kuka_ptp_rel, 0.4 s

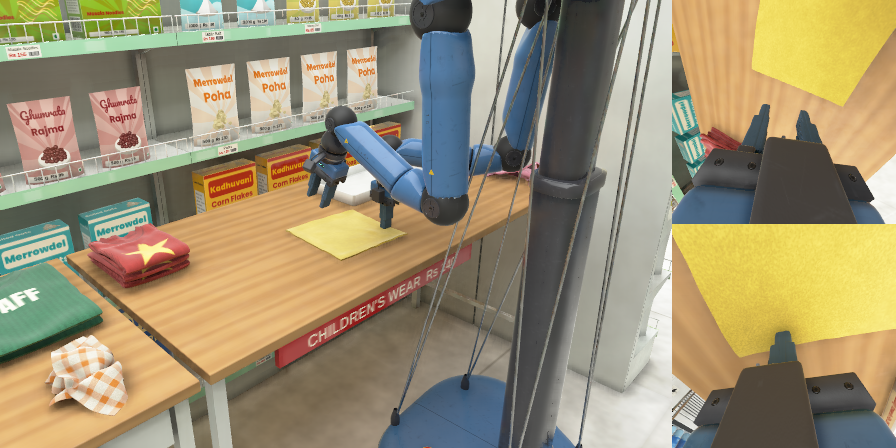R joints -34 -1 99 -2 -96 -47, 377 -24 818, 4 -1 -100, 99 -15 4, 0. L joints -3 -12 130 0 -96 -90, 423 199 952, 38 -2 -93, -92 5 -38, 40. Torso joints 737. Base. Camera -518 1152 1454, 62 -67 -40, -74 -68 -1

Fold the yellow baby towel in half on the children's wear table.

R: PTP_REL {A1 0.08, A2 0.11, A3 0.57, A4 0.02, A5 -0.73, A6 -0.10}
L: PTP_REL {A1 -0.51, A2 2.40, A3 -2.23, A4 -0.49, A5 -1.69, A6 0.03}
